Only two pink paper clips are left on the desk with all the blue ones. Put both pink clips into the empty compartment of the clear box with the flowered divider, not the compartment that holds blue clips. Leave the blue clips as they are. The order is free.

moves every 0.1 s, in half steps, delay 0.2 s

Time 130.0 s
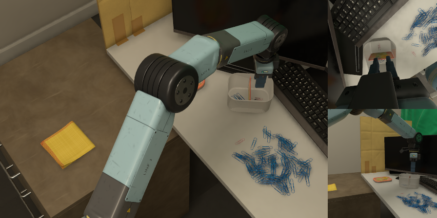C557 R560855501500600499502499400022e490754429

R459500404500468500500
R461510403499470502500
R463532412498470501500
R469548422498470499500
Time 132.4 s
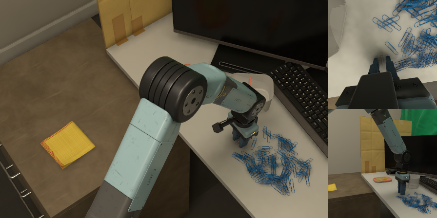C557 R545885465500600500555500416023e494741415

hold
hold
R498500499500500500477
hold
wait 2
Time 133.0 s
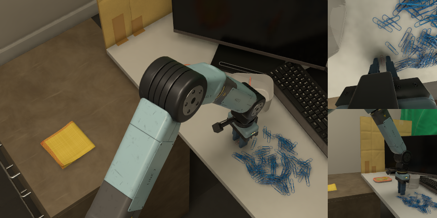C557 R545885465500600499555499416022e494741415

hold
hold
hold
hold
R499488498
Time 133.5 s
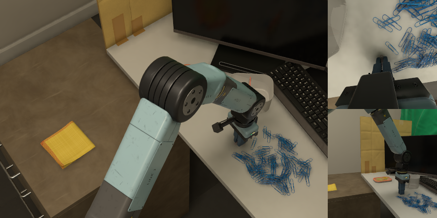C557 R545885465500600499555499416007e494741415

R499474498500502500500
R501450502500510500500
R504434509500518500500e469474492
R508420523500526500500
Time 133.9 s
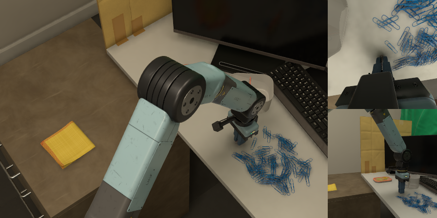C557 R545882465500600499554499416007e493739414

R515418539500532500500
R526426557500534500500
R531442570500534500500
R535462579500534500500
